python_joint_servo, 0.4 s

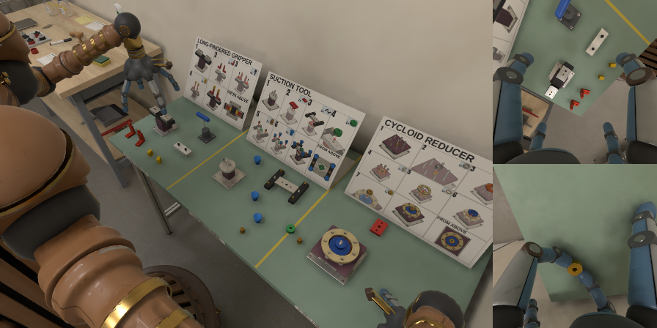R joints 80 90 -124 88 91 -56 53, 545 -663 1, 0 0 -100, 71 -70 0, 23, tips 0 -21 162, 137 0 165, 0 21 162, -140 0 162. L joints -90 -61 99 133 73 -115 126, 450 445 214, 0 0 -100, 0 -100 0, 195, tips 0 110 179, 110 0 179, 0 -110 179, -110 0 179. Torso joints 422. Base. Camera 184 -621 900, 37 57 -73, 81 -59 -6
right.servo_j([1.389, 1.565, -2.157, 1.542, 1.585, -0.979, 0.928])
right.gripper.move(0.023)
right.move_thumb(0.000, -0.021, 0.162)
right.move_index(0.137, 0.000, 0.165)
right.move_middle(0.000, 0.021, 0.162)
right.move_ring(-0.140, 0.000, 0.162)
left.servo_j([-1.563, -1.073, 1.733, 2.318, 1.283, -2.014, 2.204])
left.gripper.move(0.195)
left.move_thumb(0.000, 0.110, 0.179)
left.move_index(0.110, 0.000, 0.179)
left.move_middle(0.000, -0.110, 0.179)
left.move_ring(-0.110, 0.000, 0.179)
torso.move(0.422)
base.move(0.000, 0.000, 0.000)

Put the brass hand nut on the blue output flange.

right.servo_j([1.402, 1.620, -2.130, 1.594, 1.615, -1.008, 0.942])
right.gripper.move(0.008)
right.move_thumb(0.000, -0.015, 0.159)
right.move_index(0.130, 0.000, 0.170)
right.move_middle(0.000, 0.013, 0.157)
right.move_ring(-0.128, 0.000, 0.171)
left.servo_j([-1.557, -1.067, 1.721, 2.318, 1.270, -2.008, 2.198])
torso.move(0.427)
